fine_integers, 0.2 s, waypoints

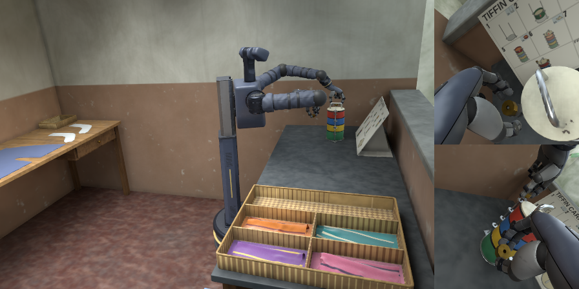R 470 113 962, 22 11 -97, 87 42 25, 16, tips 15 31 124, 24 62 125, 6 62 125, -10 43 56, -22 42 51. L 644 185 1008, -1 0 -100, -100 9 1, 42, tips 15 -18 125, 24 -76 126, 7 -75 125, -10 -41 66, -21 -39 60. Base. Camera -105 -2141 1630, -4 94 -34, 100 1 -8
46991,11325,96199,15926,25389,3230,1625,1544,3093,12423,2387,6237,12483,628,6199,12522,-1007,4295,5584,-2176,4164,5091,64407,18479,100791,21193,-23088,-64,4241,1509,-1808,12453,2403,-7558,12592,669,-7541,12523,-1036,-4067,6565,-2105,-3925,5976,0,0,0

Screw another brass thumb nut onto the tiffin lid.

46996,11304,96229,15926,25388,3237,113,1745,5093,11723,2182,4992,12089,628,5399,12222,-1014,4363,5523,-2124,4120,5141,64503,18485,100829,24514,-19528,-188,4296,1518,-1781,12451,2397,-7595,12588,666,-7477,12517,-1037,-4068,6535,-2077,-3929,5948,-1,-1,-1
